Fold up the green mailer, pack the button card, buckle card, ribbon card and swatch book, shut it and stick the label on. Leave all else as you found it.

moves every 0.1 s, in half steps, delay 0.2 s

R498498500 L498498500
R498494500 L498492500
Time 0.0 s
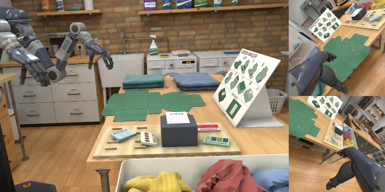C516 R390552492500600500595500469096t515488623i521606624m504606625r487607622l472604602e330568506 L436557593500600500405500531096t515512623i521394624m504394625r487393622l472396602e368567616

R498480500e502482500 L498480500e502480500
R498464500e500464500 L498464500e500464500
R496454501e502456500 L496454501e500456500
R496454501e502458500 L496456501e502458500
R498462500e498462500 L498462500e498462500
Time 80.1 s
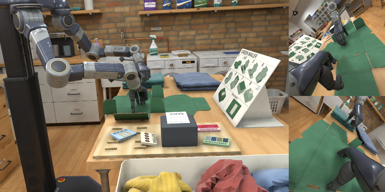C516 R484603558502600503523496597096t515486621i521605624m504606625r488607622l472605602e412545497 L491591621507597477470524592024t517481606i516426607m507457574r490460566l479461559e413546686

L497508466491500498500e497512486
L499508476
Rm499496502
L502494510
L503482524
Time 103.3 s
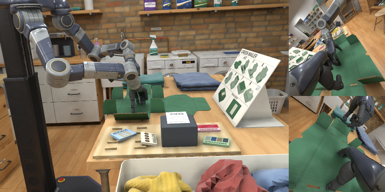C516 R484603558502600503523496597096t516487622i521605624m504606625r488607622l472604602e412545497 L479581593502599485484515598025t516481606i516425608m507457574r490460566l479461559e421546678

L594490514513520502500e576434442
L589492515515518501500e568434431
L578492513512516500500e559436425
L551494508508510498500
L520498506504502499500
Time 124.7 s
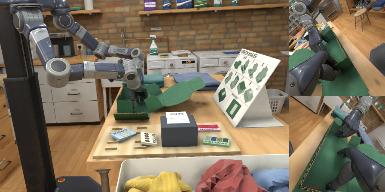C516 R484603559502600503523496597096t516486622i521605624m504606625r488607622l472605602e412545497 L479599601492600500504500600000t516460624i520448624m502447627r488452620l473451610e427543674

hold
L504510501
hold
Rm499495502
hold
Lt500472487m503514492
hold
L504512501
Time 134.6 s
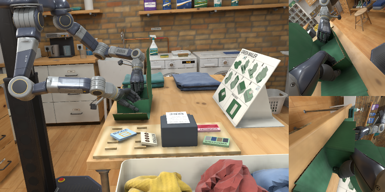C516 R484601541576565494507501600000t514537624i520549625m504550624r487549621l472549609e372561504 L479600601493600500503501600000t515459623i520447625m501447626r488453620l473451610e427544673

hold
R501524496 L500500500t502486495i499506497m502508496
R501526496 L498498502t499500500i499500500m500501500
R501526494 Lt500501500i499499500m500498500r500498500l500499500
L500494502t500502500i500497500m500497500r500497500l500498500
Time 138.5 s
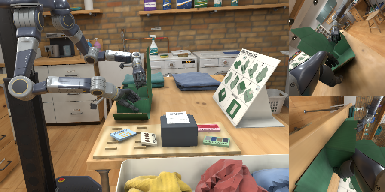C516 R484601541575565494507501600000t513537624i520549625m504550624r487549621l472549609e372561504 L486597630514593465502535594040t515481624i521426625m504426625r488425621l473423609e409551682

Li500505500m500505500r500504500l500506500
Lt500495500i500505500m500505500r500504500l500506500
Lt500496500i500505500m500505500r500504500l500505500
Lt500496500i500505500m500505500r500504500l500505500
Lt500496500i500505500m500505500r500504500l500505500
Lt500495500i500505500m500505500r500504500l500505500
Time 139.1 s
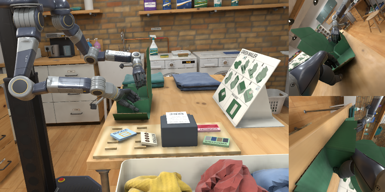C516 R484601541575565494507501600000t513538624i520549625m504550624r487549621l472549609e372561504 L486597630514593465502535594026t515474624i521433625m504433625r488431621l473431609e409551682

Lt500495500i500505500m500505500r500504500l500504500
Lt500496500i500506500m500505500r500504500l500504500
Lt500495500i500506500m500506500r500504500l500504500
Lt500495500i500506500m500506500r500504500l500504500
Lt500495500i500506500m500506500r500504500l500504500
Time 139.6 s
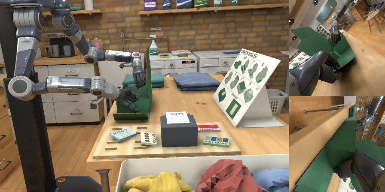C516 R484601541575565494507501600000t513537624i520549625m504550624r487549621l472549609e372561504 L486597630514593465502535594012t515467625i521441626m504441626r488437621l473439609e409551682

Lt500497499i500503499m500502499r500507500l500507500
Lt501489496i500507497m500503498r500510500
Lt502481492i499511495m501505496
Lt502481492i499512494m501507496
Lt502484494i499513495m501508497r500504498l500501500
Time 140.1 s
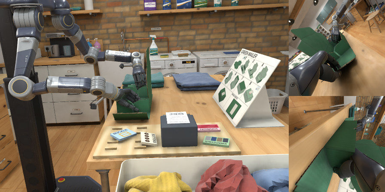C516 R484601541575566494508501600000t513538624i520549625m504550624r487549621l472549609e372561504 L486597630514593465502535594003t515462623i521444626m504444626r488447622l473447609e409551682

Lm500508497r501505498
Lt501485494
Lr501504498
L504492497506498501500
L503474485512498500500e501492514
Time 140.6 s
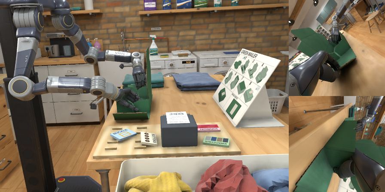C516 R484601541575566494508501600000t513538624i520549625m504550624r487550621l472549609e372561504 L486597629514592464503536593000t515461623i520445625m504445626r488447622l473448609e409551681

L501460473518496500500e503486518
L500454467518496500500
L499456465520496500500t502484494i500509496m500505497
L500462459525496501500
L499464453527496503500i500506497m501504498l500501500
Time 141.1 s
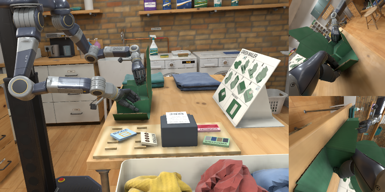C516 R484601541576565494507501600000t513538624i520550625m504550624r487549621l473548609e372561504 L486588625515596477501523597000t515461623i520448625m504447625r488447622l473448609e410549684

L498464449525496501500t502482493m501502499
R502526500 L497468445525496501500i500503499l500503499
R502528500 L496478440525494501500i500502500m500501500l501505498e557464489
L497484435525494501500i500501500
L497486433524496499500t504478492i500499500m500502499r500503498
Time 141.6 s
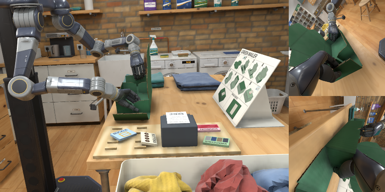C516 R484601541576564494507501600000t513537624i520550625m504549624r488548621l473548609e371561505 L485579614514599503498497600000t514465624i521451623m505449624r488447622l472444611e420541685

L497490435522496498500t504476491i499504498r500502499l500506498
L497496445520494498500r500503499
R501526494 L499502453516494499500
L499506455516496501500l500504499
L501504463513496502500r501504498
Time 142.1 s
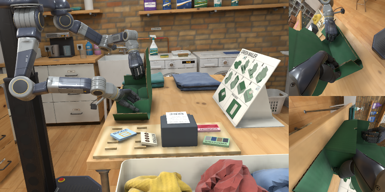C516 R485602542575566493508501600000t512537624i520550625m504549624r488549621l473548609e372561504 L484576600513596526494474597000t514465624i520452623m505449624r487447622l473444610e436532676

L502504479506496501500
Lt503478492
R498526492 Lr500503499
Ll499504499
hold
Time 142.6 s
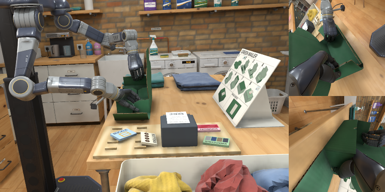C516 R485602542575566493508502600000t512538624i520550625m504550624r487549621l473549609e372561504 L483576595512593534493466594000t513465624i520452623m505449624r488447621l473443610e442528668

L501500496500500500500r501504498
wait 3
Lt502486495i500502499r500502499l499503499
Lt500497499i500501500m500501500r500501500l500501500
Lt500501500i500499500m500499500r500499500l500499500
Lt500502500i500497500m500497500r500497500l500498500
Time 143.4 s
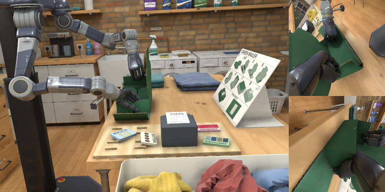C516 R485602542575566493508501600000t512538624i520550625m504550624r487549621l473549609e372561504 L483576595513593534494466594000t513465624i520452623m505449624r488447621l473444610e442528668

Lt500502500i500496500m500496500r500496500l499495500
Lt500504500i500492501m500492501r500493500l501496500
Lt501512499i500483502m500484501r500486500l500488499
Lt502519499i500478502m500479501r500484500l500484499
Lt502518499i501482501m500486501
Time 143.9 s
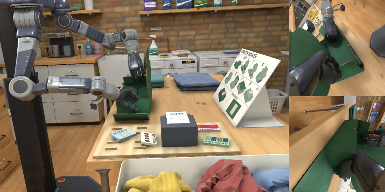C516 R485602542575566493508501600000t512538624i520550625m504550624r487549621l473549609e372561504 L483576595513593534493467594010t513471625i520447623m505444624r488442622l473439610e442529668

Lt502512498m500492500r500491500l499491499
Lt502505499i501496500
Lt501501499m500498500
Lt500498500l500499500
Lt500496501r500499500
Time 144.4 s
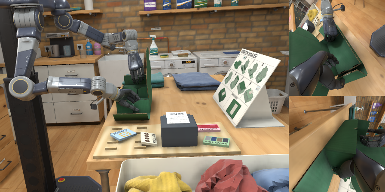C516 R485602541575566493508501600000t512538624i520550625m504550624r487549621l473549609e372561504 L483576595513593534493467594054t516493623i521424625m504424625r487424622l473421609e442529668

Lt500495501
Lt500494501
Lt499494501
Lt499495501
L501496504496500501500t499495500
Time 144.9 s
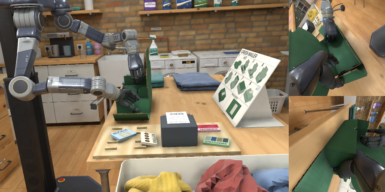C516 R485602542575566493508501600000t512538624i520550625m504550624r487549621l473549609e372561504 L483576595513593534493467594051t516489624i521423625m504423625r487422622l473420609e442529668

L503482524482502500500
L504470542467502498500
L504464550463504499500t499500500
L502468553463504499500t500501500
L502482563465504499500
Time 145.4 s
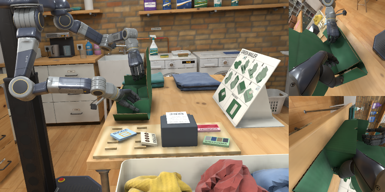C516 R485602541575566494508501600000t512538624i520550625m504550624r487549621l473549609e372561504 L484572599513597521494480598045t515484624i521423625m504423625r487422622l473420609e436532676

L501500575465506499500t501500500e424538537
L501518589465506501500e420538528
L501532600465504501500e427538514
L505544597465504501500e444532505
L507556578471506500500
